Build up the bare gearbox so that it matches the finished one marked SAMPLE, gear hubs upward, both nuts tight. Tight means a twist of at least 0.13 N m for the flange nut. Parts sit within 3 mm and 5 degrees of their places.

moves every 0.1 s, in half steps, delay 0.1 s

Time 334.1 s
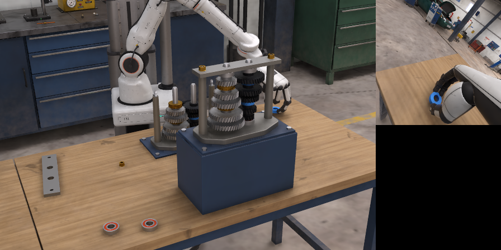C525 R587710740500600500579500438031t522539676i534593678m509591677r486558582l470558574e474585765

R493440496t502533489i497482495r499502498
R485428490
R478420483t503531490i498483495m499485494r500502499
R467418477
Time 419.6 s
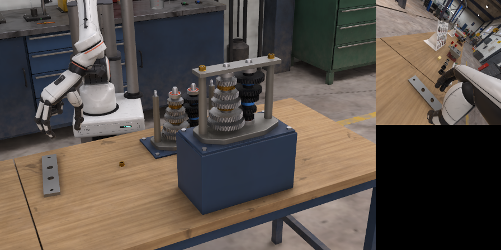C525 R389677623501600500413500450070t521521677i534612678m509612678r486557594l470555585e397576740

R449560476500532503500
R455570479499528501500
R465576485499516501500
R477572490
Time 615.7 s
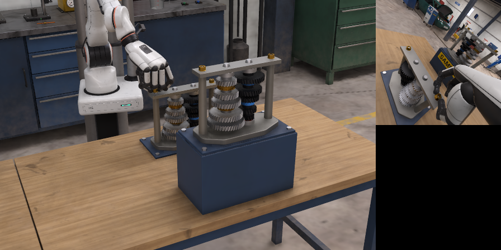C525 R464662664501600500583499444000t512553655i537577656m509564601r486558591l470557582e399580775

Rt507502498i495499498
Rt508502498i494499498
Rt509502498i494499498
Rt509503498i495498498
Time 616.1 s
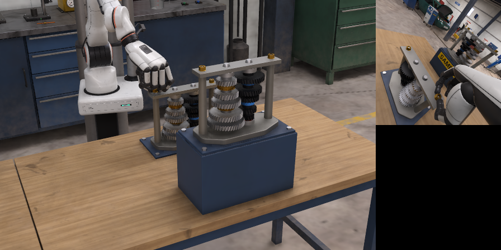C525 R465662664501600500583499444000t516550655i532580657m509564601r486558591l470557582e399580775

Rt508504498i496497498
Rt507505498
Rt503498500i498502500
Rt502496500i499505500
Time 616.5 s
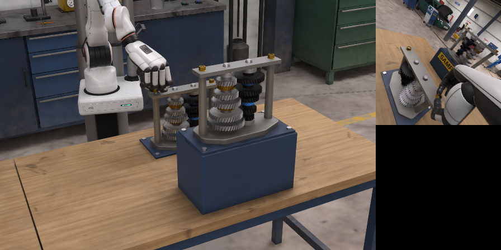C525 R465662664501600501583499444003t524548655i526582657m509564601r486558591l470557582e399580775

Rt500496500i500505500
Rt495497500i505503500
Rt488501500i510499500
R497500503t485505500i513495500
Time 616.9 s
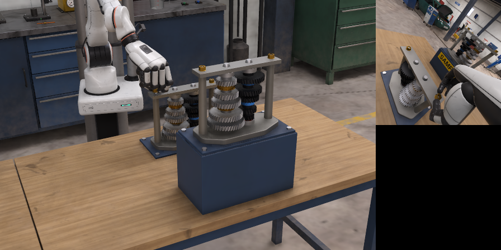C525 R465662664501600500583499444010t524544655i527587657m509564601r486558591l470557582e399580775

Rt489507500i509493500
Rt496507499i503494499
Rt503507499i498494499
Rt505507498i496493498
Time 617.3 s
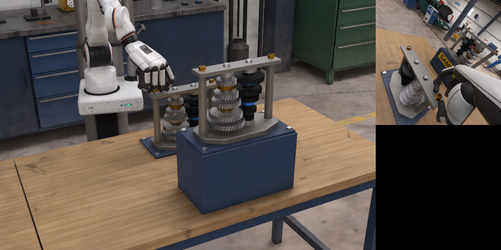C525 R465662664501600500583499444000t509550655i540580657m509564601r486558591l470557582e399580775

Rt506505499
Rt505503499i497497499
Rt506502499i496498499
Rt507502498i495499498
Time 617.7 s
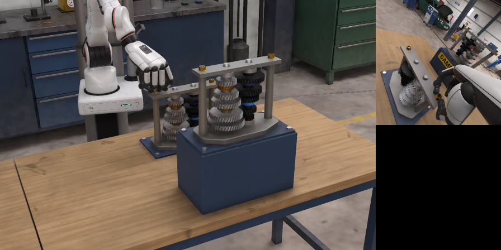C525 R464662664501600500583499444000t512552655i537577657m509564601r486558591l470557582e399580775

Rt508502498i494499498
Rt509502498i494499498
Rt509503498i495498498
Rt509504498i496497498
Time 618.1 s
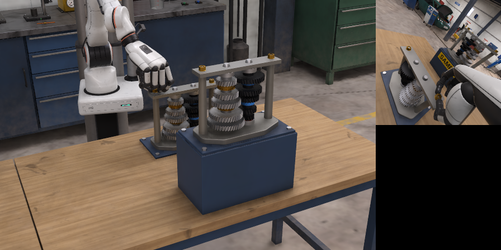C525 R465662664501600500583499444002t518549655i531581657m509564601r486558591l470557582e399580775

hold
Rt504499500i498501500
Rt502496500i499503500
Rt501495500i499505500
